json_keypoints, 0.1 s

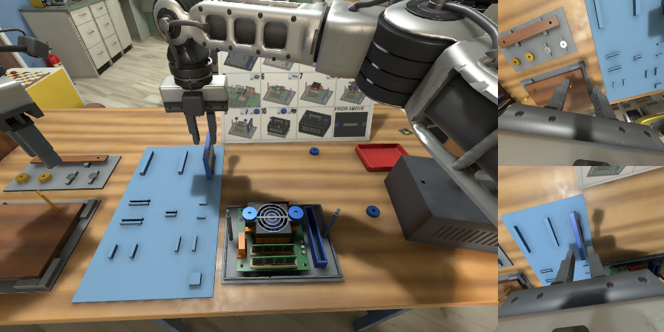R 488 50 102, 0 0 -100, -6 -100 0, 24. L 409 300 147, 0 0 -100, -57 -82 0, 44. Base. Head -6 45. Camera 121 -8 372, 71 -7 -70, -10 -100 0
{"right": {"points": [488.8, 50.3, 221.6, 489.7, 72.0, 101.5, 487.1, 27.6, 101.7]}, "left": {"points": [409.9, 299.3, 267.3, 391.2, 273.6, 147.2, 427.5, 326.0, 147.3]}, "base": [0.0, 0.0, 0.000], "head": [-0.098, 0.778]}

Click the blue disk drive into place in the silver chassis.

{"right": {"points": [488.6, 50.7, 219.8, 490.1, 72.6, 99.7, 487.5, 28.2, 99.8]}, "left": {"points": [409.8, 299.1, 267.6, 391.1, 273.4, 147.6, 427.4, 325.8, 147.6]}}
